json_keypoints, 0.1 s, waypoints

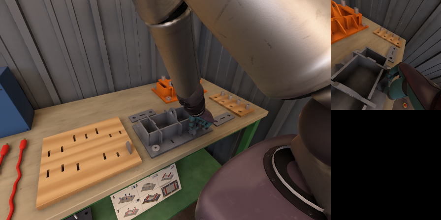R 414 -68 27, 21 10 -97, 2 -99 -10, 1, tips 14 38 124, 24 54 125, 6 55 125, -10 43 56, -22 42 51. Base. Camera 60 273 434, 71 -42 -56, -50 -87 1
{"arm": {"points": [388.3, -79.9, 143.7, 413.8, -57.0, 28.1, 414.2, -78.3, 26.0], "thumb": [14.4, 38.0, 124.0], "index": [23.6, 53.9, 125.1], "middle": [6.2, 55.0, 125.2], "ring": [-10.4, 43.2, 55.7], "little": [-22.0, 41.7, 50.9]}, "base": [0.0, 0.0, 0.000]}

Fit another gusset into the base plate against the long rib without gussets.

{"arm": {"points": [392.0, -53.4, 143.3, 411.4, -51.3, 24.5, 411.6, -71.3, 25.8], "thumb": [15.0, 50.1, 119.9], "index": [21.8, 47.6, 123.1], "middle": [5.6, 49.0, 122.6], "ring": [-10.6, 43.5, 55.5], "little": [-21.2, 40.9, 51.7]}, "base": [-0.1, 0.4, 0.000]}
